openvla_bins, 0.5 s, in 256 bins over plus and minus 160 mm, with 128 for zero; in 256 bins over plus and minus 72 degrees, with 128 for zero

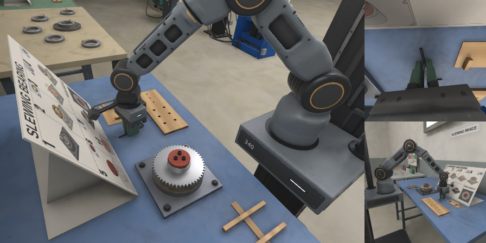R -159 25 690, -8 77 63, -67 -51 54, 10. Base. Camera 482, 8 -77 -63

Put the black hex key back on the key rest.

129 120 123 128 124 125 0 128 128 128
